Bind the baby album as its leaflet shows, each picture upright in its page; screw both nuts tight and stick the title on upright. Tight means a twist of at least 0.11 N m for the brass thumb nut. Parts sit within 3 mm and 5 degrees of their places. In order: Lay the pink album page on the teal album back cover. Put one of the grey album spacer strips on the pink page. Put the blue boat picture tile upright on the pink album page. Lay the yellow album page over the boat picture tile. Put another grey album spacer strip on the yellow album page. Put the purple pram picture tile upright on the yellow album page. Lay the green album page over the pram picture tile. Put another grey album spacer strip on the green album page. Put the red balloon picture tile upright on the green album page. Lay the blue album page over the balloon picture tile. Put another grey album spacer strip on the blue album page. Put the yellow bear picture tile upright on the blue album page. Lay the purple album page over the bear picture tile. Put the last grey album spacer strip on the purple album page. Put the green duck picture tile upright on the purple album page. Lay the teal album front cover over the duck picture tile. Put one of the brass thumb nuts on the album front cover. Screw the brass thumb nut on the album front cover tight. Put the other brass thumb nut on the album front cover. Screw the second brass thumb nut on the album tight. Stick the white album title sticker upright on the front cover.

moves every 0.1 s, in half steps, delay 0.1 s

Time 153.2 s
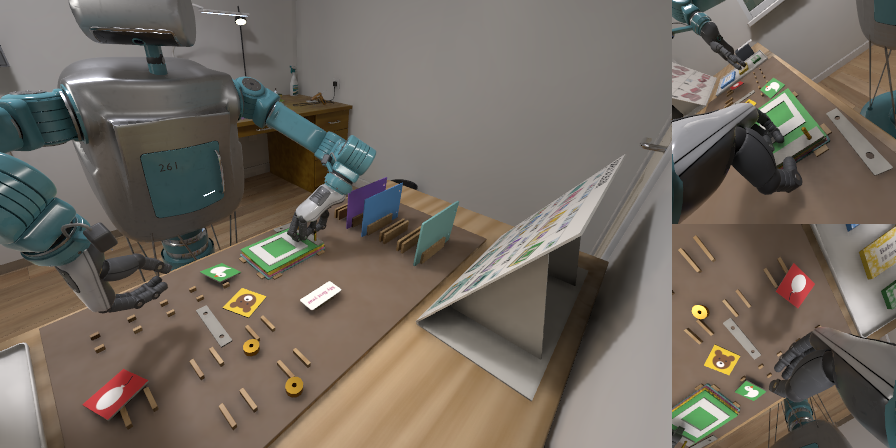C531 R435580343542549576461586466012t515533624i522561625m504560625e355535337 L488599404489598514569497572015t517475607i517432608m506457569e502570480

L500498500m500499505
L500490500m500499504
L500480500m500500502
L500466500m499500500
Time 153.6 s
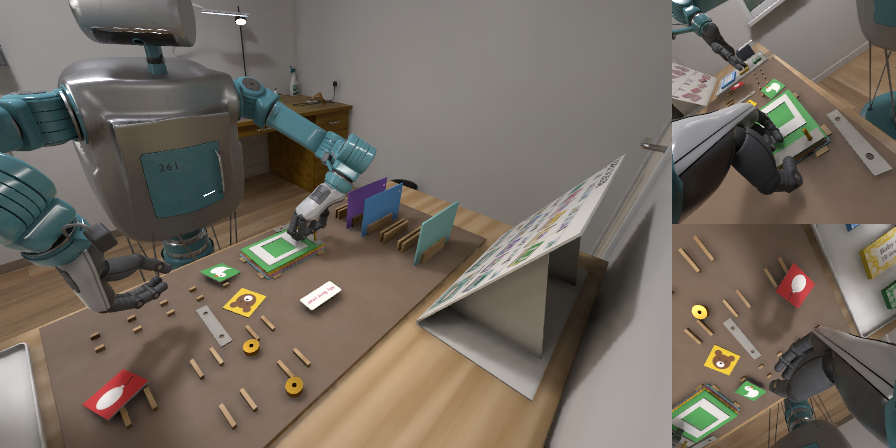C531 R435580343542549576461586466012t515533624i522561625m504560625e355535337 L488597404489598514569497573016t517475606i517431607m506456575e502570480

L500454500m500500499
L500454500
L500462500e508478495
L500478500
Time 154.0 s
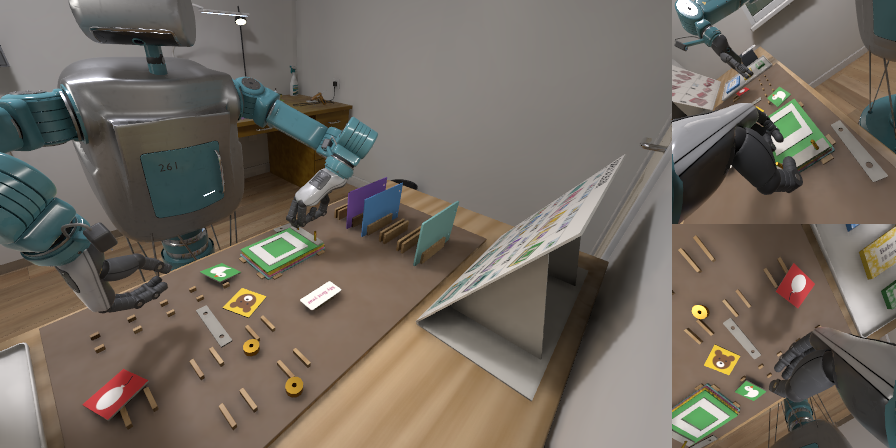C531 R435580343542549576461586466012t515533624i522561625m504560625e355535337 L488589404489598514569497572016t517475606i517431607m506456574e504566478

hold
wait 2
Rt500499500i499502501
Rt500489502i499513503m500493494
Rt500473503i497529503m501482476
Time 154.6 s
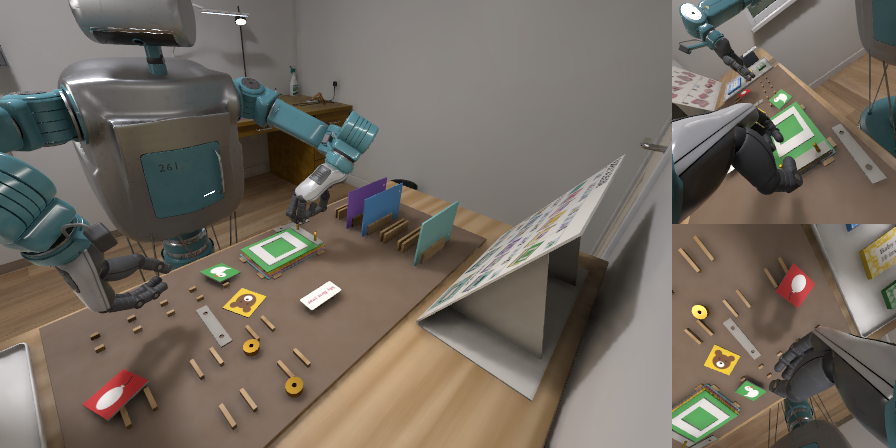C531 R435580343542549576461586466013t515533624i521562625m504560625e355535337 L488587404489598514569497572016t517475606i517431607m506456574e504564478

Rt501465501i496535500m502484461
Rt501465497i495532496m502492460
Rt500477495m501499475
Rm500499489
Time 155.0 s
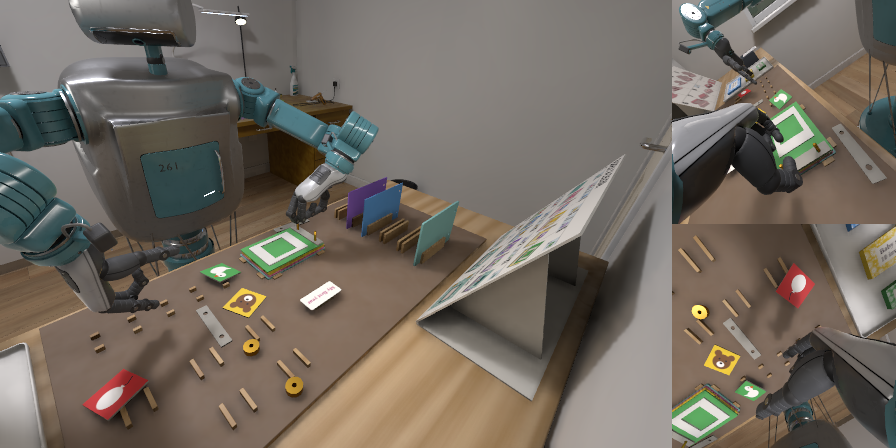C531 R435580343542549576461586466060t516496625i517600626m506543583e355535337 L488587404489598514569497572016t517475606i517431607m506456574e504564478

Rm500500495
Rm500501496
hold
R501500497497500502500t500511502i499494501 L503490498
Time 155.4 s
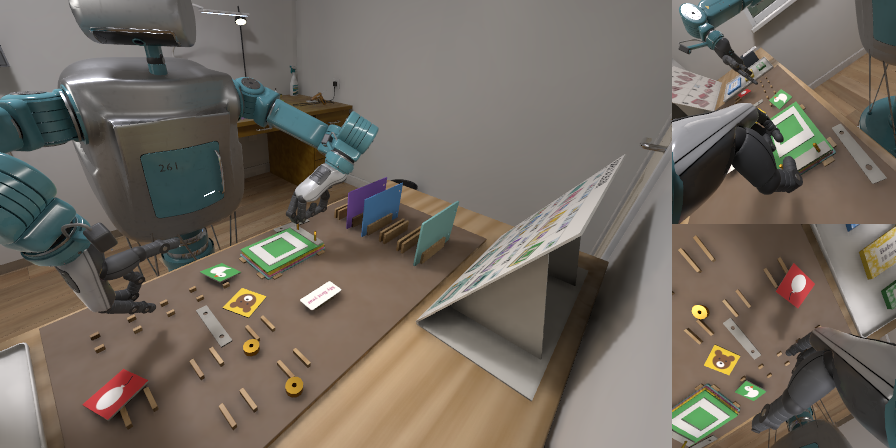C531 R435580343542549576461586466071t515488623i516604624m506544575e355535337 L488587404489598514569497572016t517475606i517431607m506456574e504564478

R500500493489498505500t500516501i499489501 L512470493496500498500
R499500487481494507500t501517498i500488501 L526452481492500495500
R498502478473492510500t500513492i500493499 L545446467491500494500
R497504469468492513500t500509490i500493492 L562450456490500492500
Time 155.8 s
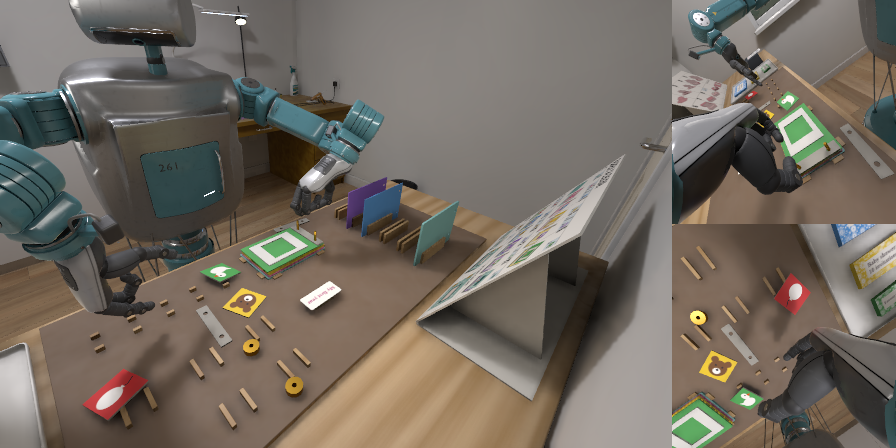C531 R435580341538558572459580457048t515504623i515591626m506544574e356534337 L493580401491599511569498573016t517475606i517431607m506456574e505561476

R498504463466494514500t500502495i500491486 L570456449489500490500
R498506463466494514500t500503493i500496492 L566466454486500490500
R497506462468492513500i500497492 L552478463489500490500
R496508460468492513500t500505496i500499501 L535488476491500494500
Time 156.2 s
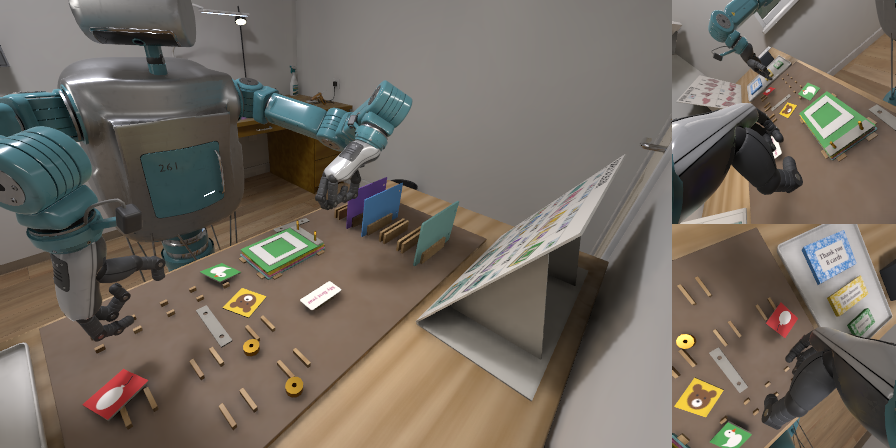C531 R434582332528577557455563437038t516511614i515583615m506544574e360530337 L507571391497600502569500573016t517475606i517431607m506456574e504551467

R495510458466492514500t500501499i500499498 L517496489495498496500
R496512460466492514500i500500499
R498512459466492514500 L500500500
R499514461467492511500
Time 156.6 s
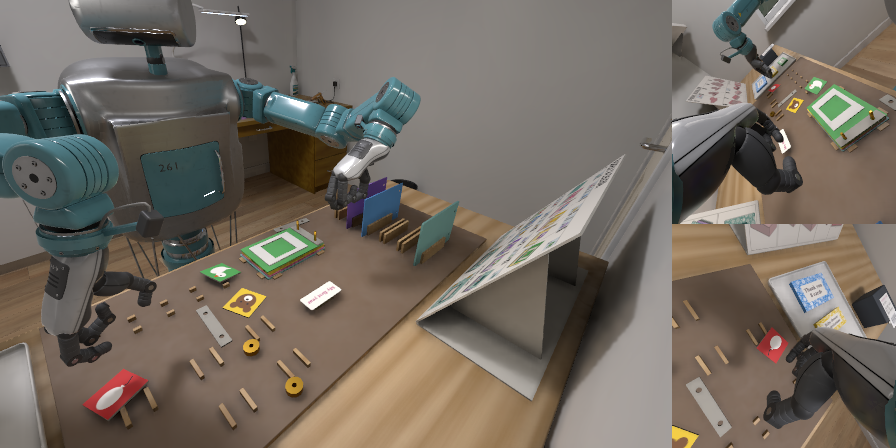C531 R433585323516591538454541421035t516513611i515582613m506544574e364528338 L510570389500600500568501573016t517475606i517431607m506456574e503548464

R497518462467492511500i500500499
R496524467466492514500
R498528471466494514500
R498528475470494512500
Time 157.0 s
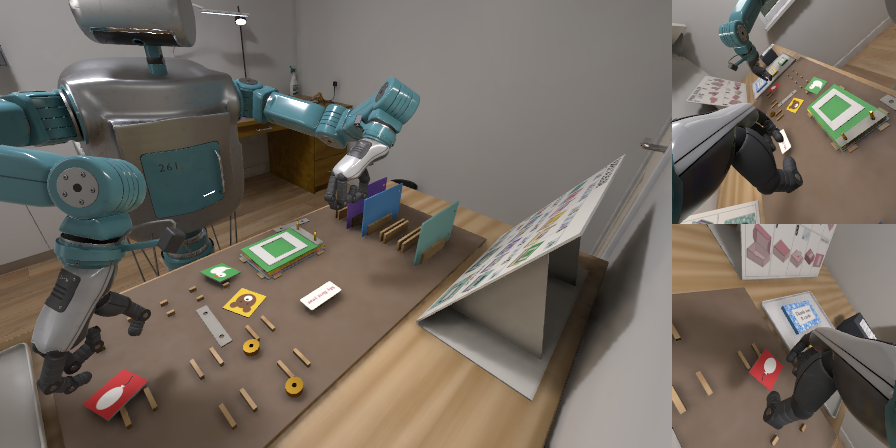C531 R432589314505599515457516411035t515513611i515581612m506544574e368528339 L510570389500600500568500573016t517475606i517431607m506456574e503548464

R499524484476494508500
R499518491484496505500
hold
hold
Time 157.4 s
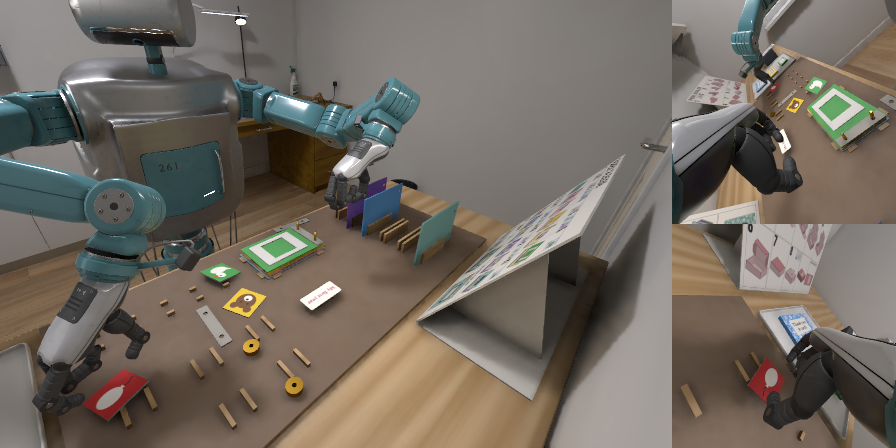C531 R431593310500600500459500409035t515512611i515581612m506544574e370529339 L510570389500600500568500573016t517475606i517431607m506456574e503548464

hold
R500516500
R500532500
R500534500
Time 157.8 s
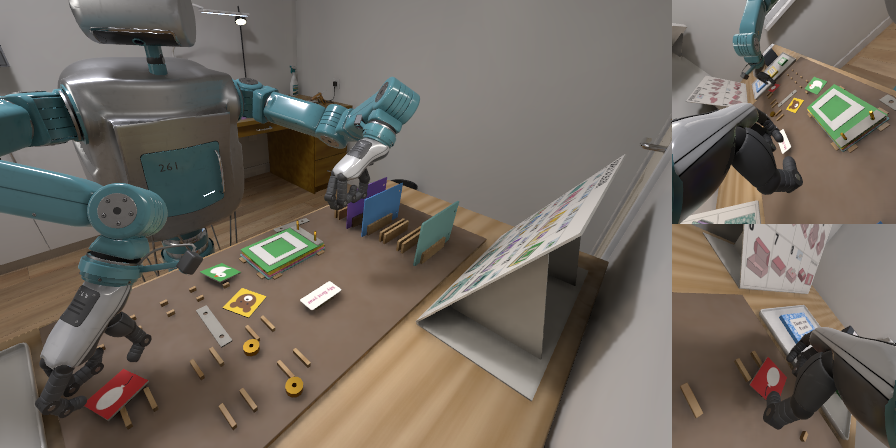C531 R431596310500600500459500409035t515512611i515581612m506544574e371530339 L510570389500600500568500573016t517475606i517431607m506456574e503548464

R500528500
R500522500
R500518500
hold
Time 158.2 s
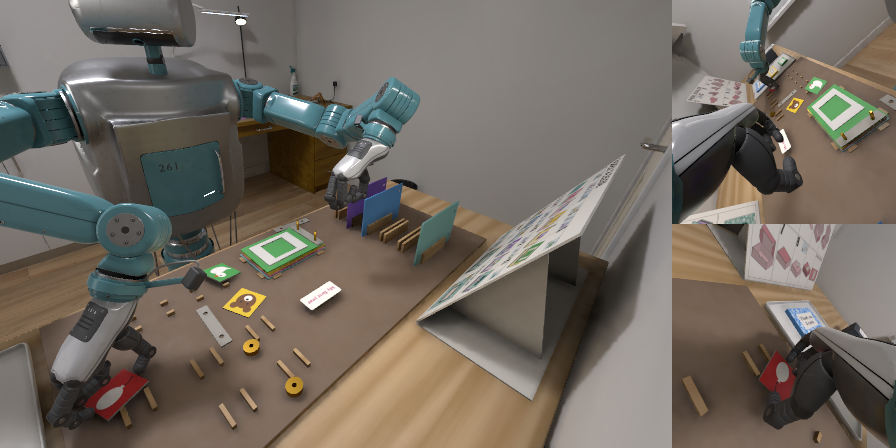C531 R431602310500600500459500409035t515512611i515581612m506544574e372533339 L510570389500600500568500573016t517475606i517431607m506456574e503548464

hold
Rt500500499
Ri500499500
Rt500502496i501497496
Rt501505496i501495496
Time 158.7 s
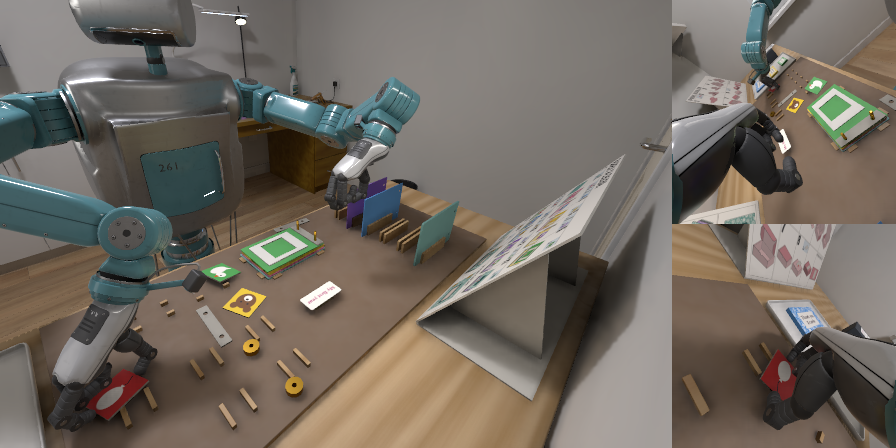C531 R431602310500600500459500409035t516512611i515582612m506544574e372534339 L510570389500600500568500573016t517475606i517431607m506456574e503548464

Rt500501500i500499500
Rt500502502i500498502m500500499
R500502500t499503502i500496502m500500497
Rt500504501i501495500
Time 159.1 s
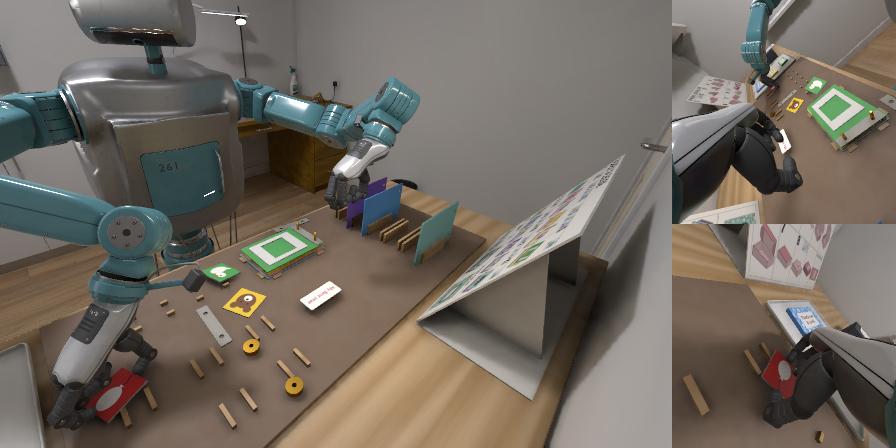C531 R431602310500600500459500409033t516514609i515580610m506544574e372534339 L510570389500600500568500573016t517475606i517431607m506456574e503548464

Rt500505499i501494499m500500497
R500498500t500506499m500500497
R500492500m500500497
R500484500m500500497
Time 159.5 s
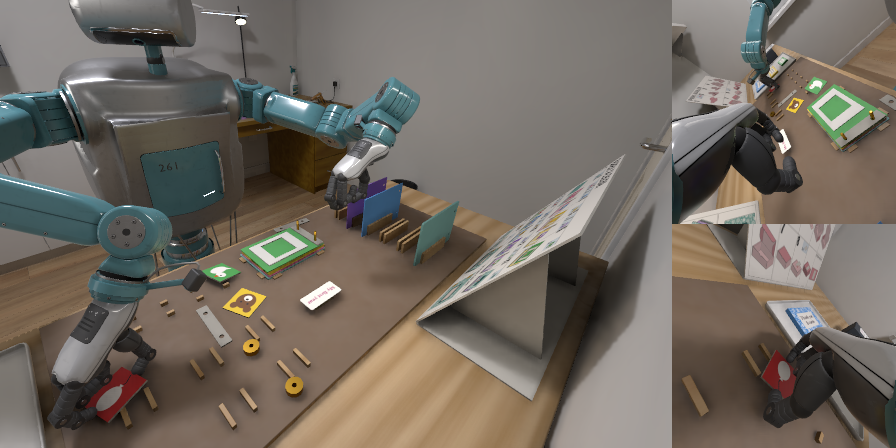C531 R431602310500600500459500409031t516515610i516579611m506544570e372534339 L510570389500600500568500573016t517475606i517431607m506456574e503548464

R500480500m500500497
R500476500t501504496i501495496m500500497
R500474500t501498497i501493498m500499507e498480501
R500482500t501498498
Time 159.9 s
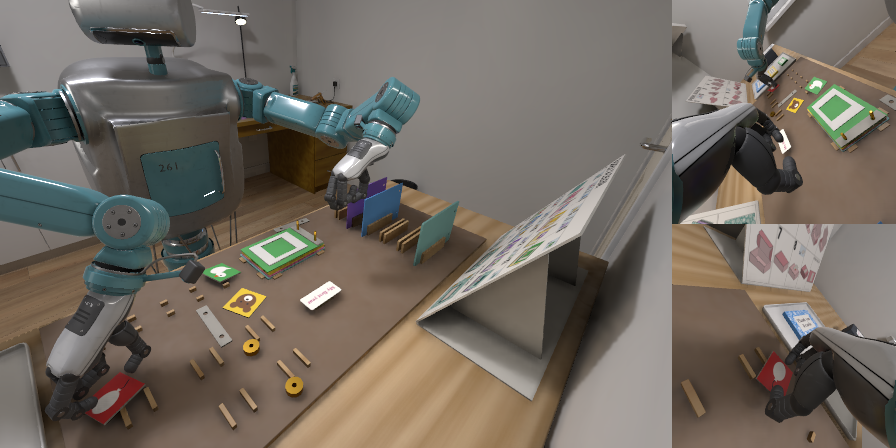C531 R431598310500600500459500409022t516521609i517573609m506544567e371532339 L510570389500600500568500573016t517475606i517431607m506456574e503548464

Rt500501500i500496501m500500507
Rt500503500i500495500
Rt500504500i500495500
Rt501505500i501495500
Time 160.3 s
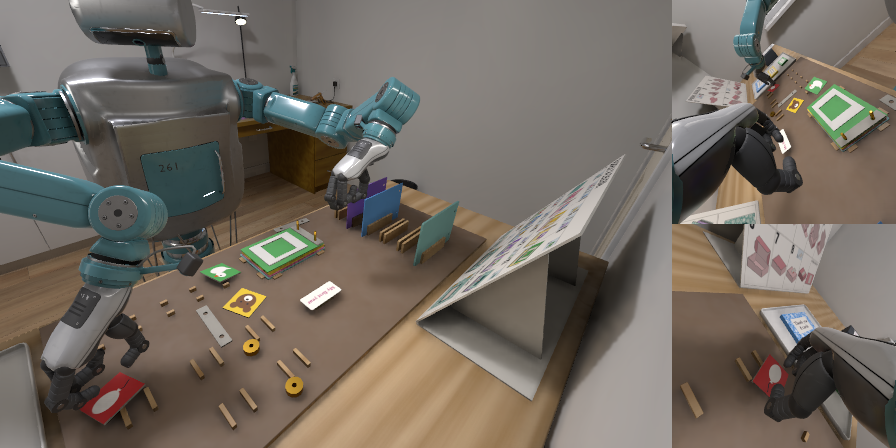C531 R431596310500600500459500409018t516522607i517566608m506543574e371530339 L510570389500600500568500573016t517475606i517431607m506456574e504548464

Rt501505500i501495500
Rt501505500i501495500
Rt501504500i501495500
Rt500504500i500495500
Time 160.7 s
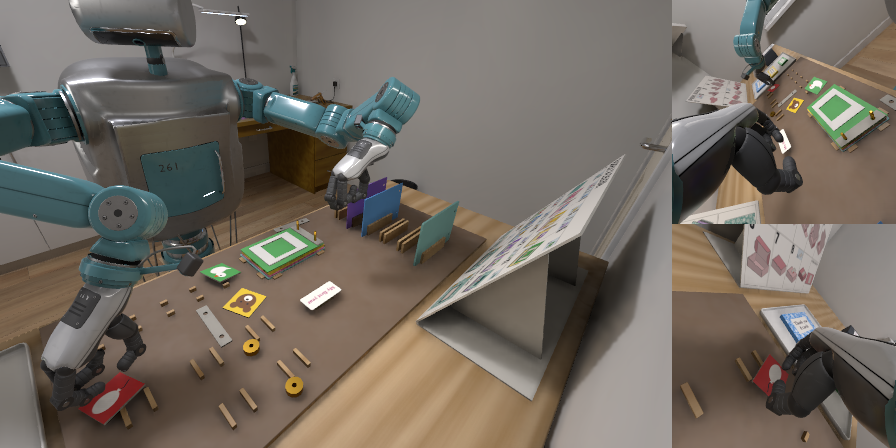C531 R431596310500600500459500409010t517527607i518561608m506543574e371530339 L510570389500600500568500573016t517475606i517431607m506456574e504548464

Rt500504500i500495500
Rt500504500i500495500
Rt500504500i500495500
Rt500504500
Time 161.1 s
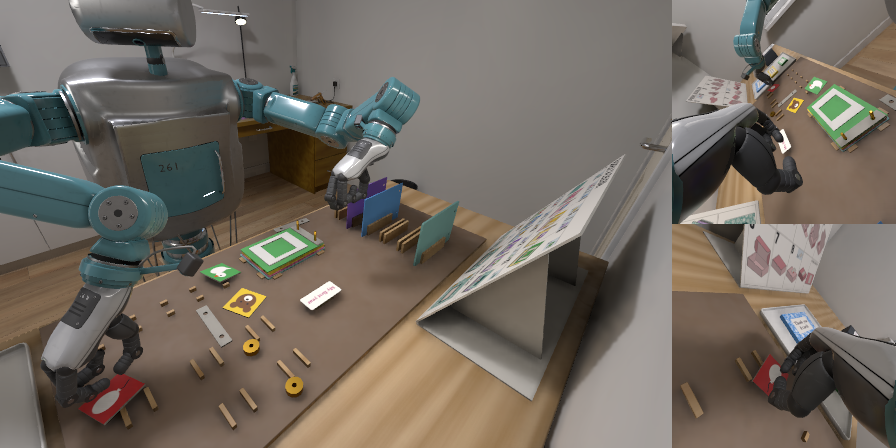C531 R431596310500600500459500409002t517532607i519554608m506543574e371530339 L510570389500600500568500573016t517475606i517431607m506456574e504548464

Ri500502500
R499488498t500496500i499512499
R498472497t499490500i498514500
R499480494t499484499i498515499
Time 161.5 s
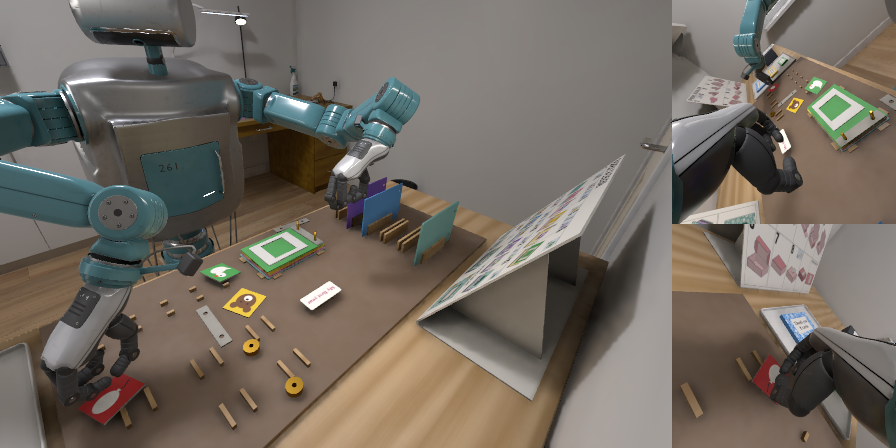C531 R431595310500600500459500409000t517535607i519555608m506544574e371529339 L510570389500600500568500573016t517475606i517431607m506456574e504548464

R499504494t498483503i497518503
R500516496t499487504i498516504
R499508498t498491504
hold
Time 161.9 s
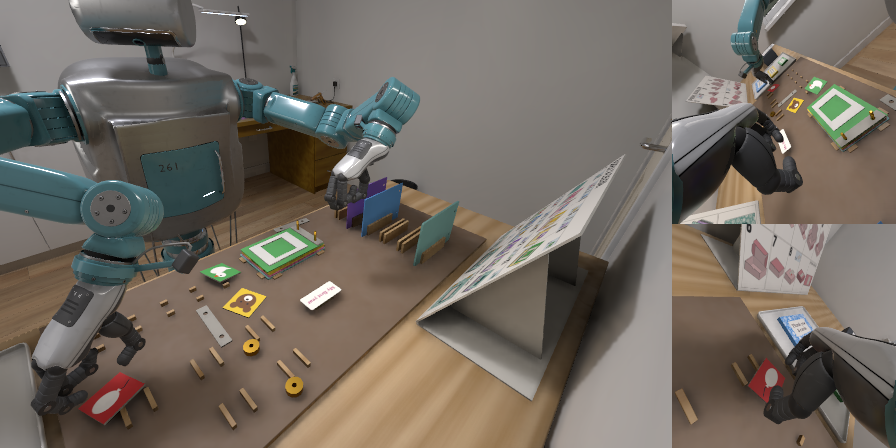C531 R431594309500600500459500409028t516517609i516576610m506544574e370529339 L510570389500600500568500573016t517475606i517431607m506456574e504548464

hold
Rt500499500
hold
hold
R500516500
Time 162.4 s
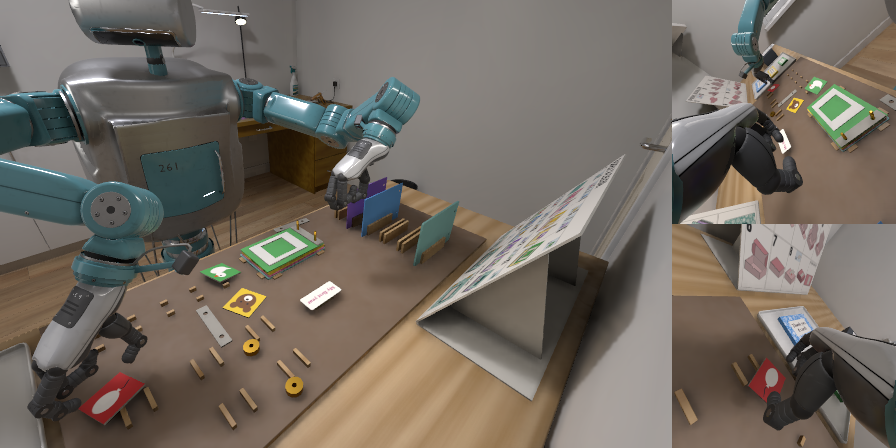C531 R431594309500600500459500409035t515512611i515581612m506544574e370529339 L510570389500600500568500573016t517475606i517431607m506456574e504548464

R502530499
R502534499
R500528500
R500522500
